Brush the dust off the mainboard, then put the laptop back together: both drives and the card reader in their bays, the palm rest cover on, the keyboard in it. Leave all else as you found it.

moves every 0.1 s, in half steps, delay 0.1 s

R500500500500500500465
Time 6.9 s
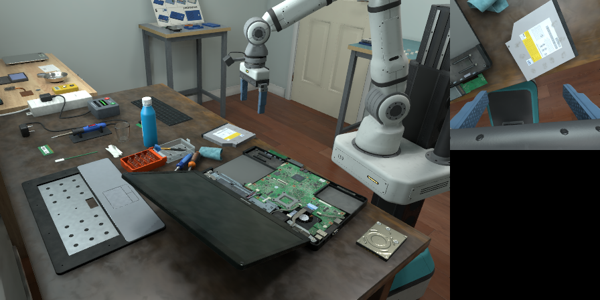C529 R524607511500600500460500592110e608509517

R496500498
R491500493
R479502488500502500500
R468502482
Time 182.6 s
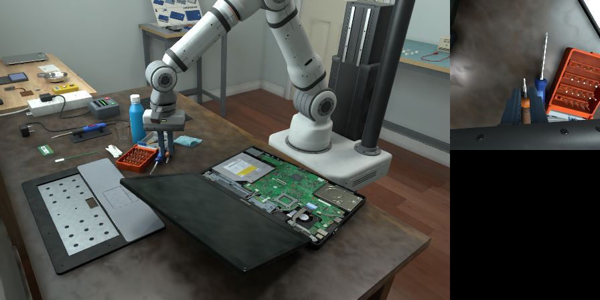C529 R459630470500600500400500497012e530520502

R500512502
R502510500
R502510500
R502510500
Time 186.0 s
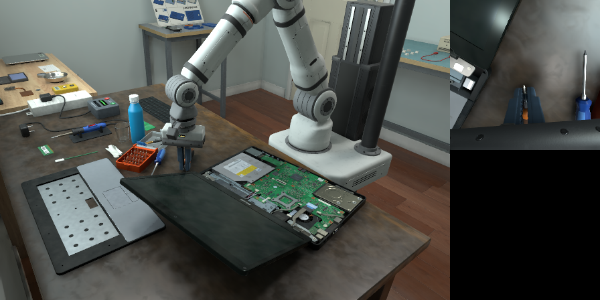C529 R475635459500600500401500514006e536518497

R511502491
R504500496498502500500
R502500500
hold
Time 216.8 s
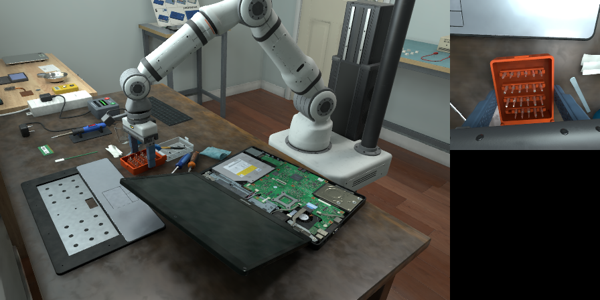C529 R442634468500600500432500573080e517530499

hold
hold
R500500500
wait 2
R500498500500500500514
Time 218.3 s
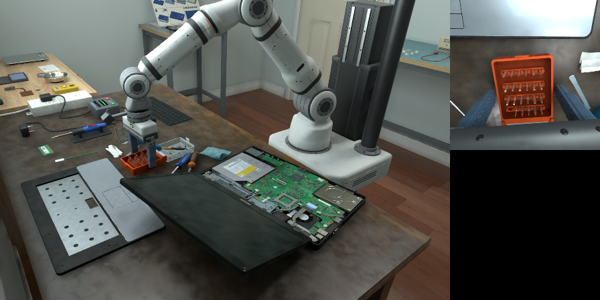C529 R442632468500600500433500574090e518529499

R500468502
R498464504500498500460
R493470507500498500460
R487480511500496500460
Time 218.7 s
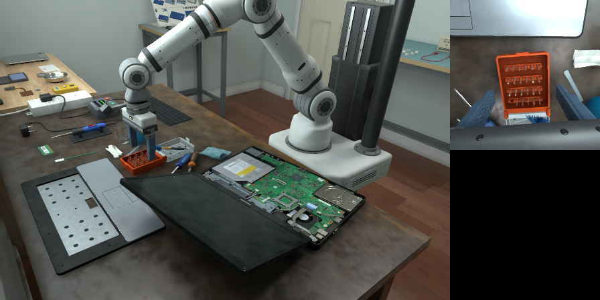C529 R442625469500600500432500574086e520527500

R482490514500494500460
R478498516500494500460
R478500520500494500460
R478498520500494500460
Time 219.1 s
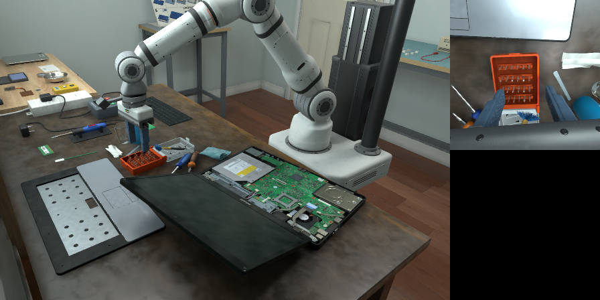C529 R438624472500600500429500571050e517528502

R478498520500492500460
R476500520500492500463
R478502522500494500500
R480502520500494500500
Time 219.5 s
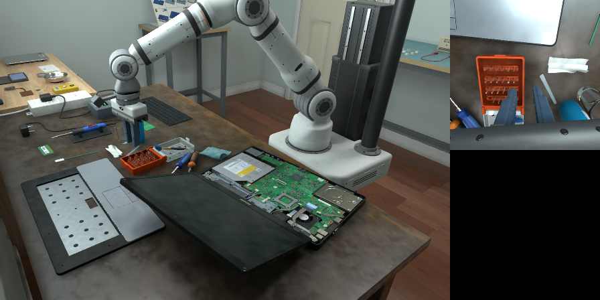C529 R432624476500600500426500567014e514530503

R482504518500494500500
R484508516500494500500
R489512513
R493516509
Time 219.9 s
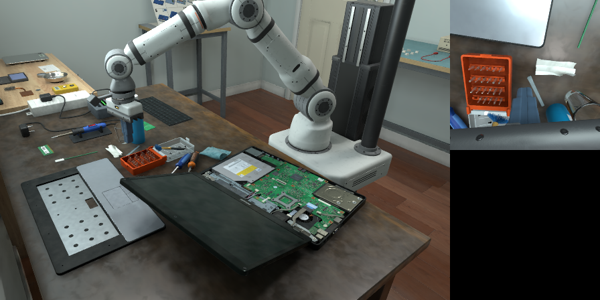C529 R429625480501600500423501564000e511533505

R495520508
R497520506
R498518504
R500516504
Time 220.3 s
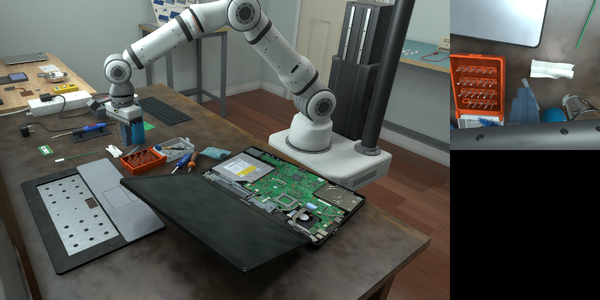C529 R428629481500600500423501564000e510534505

R500512504
R500506504
hold
hold
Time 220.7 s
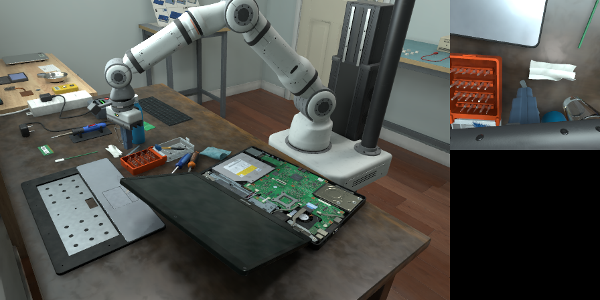C529 R428631482501600500423501564000e509535505

hold
R500502500
R500508500
R500510500
R500510500
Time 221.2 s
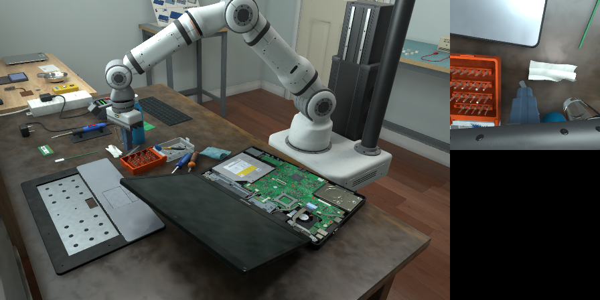C529 R428633482500600500423500564000e509535505

R500510500
R500512500
R500512500
R500508500
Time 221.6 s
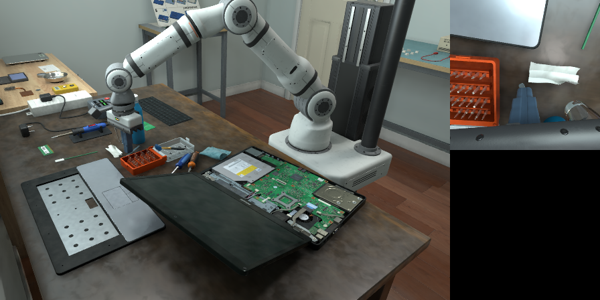C529 R427635482500600500423500564000e508536504

R500504500
R500504500
hold
R502504500
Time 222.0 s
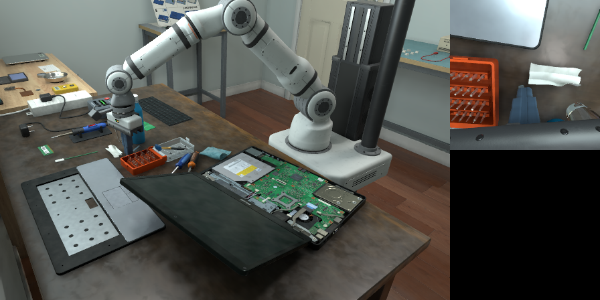C529 R427636482500600500423500564000e508536504

hold
R502502500
R500504500
R500500500
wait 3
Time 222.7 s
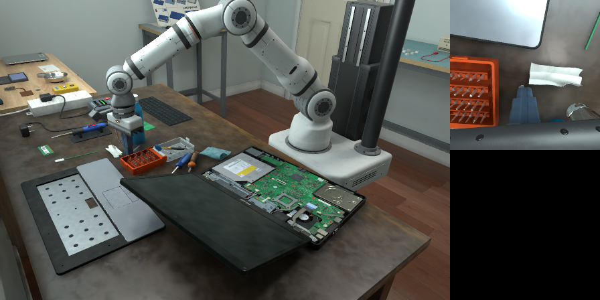C529 R428636482500600500423500564000e508536504

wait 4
R502502498
R502502498500504502500
R504502498500508502500
R506502497500510500500
R506502497500510498500
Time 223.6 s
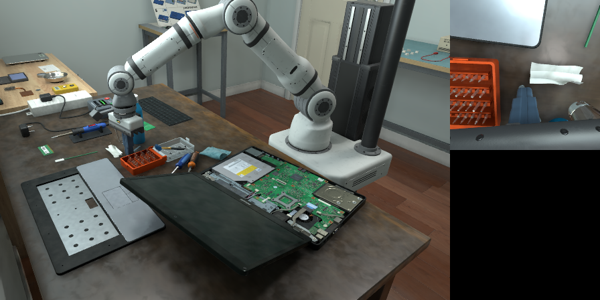C529 R428636482499600500426500567000e508535504

R506502497500512500500
R506502497500512500500
R508502497500512500500
R506502497500514500500
